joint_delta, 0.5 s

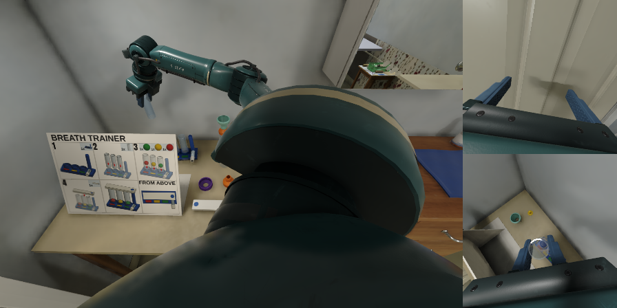R joints 69 59 -56 71 -114 73 9, 612 -481 294, 48 -8 -87, -3 -100 7, 30. L joints 4 61 69 141 -118 91 25, 318 465 610, 96 27 -7, 27 -96 0, 110. Torso joints 505. Base. Head -65 46. Camera 64 -73 634, 30 -63 -72, -90 -43 0

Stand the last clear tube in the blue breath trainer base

R571279476174505419189470 L501501501501501501501500 B500500500
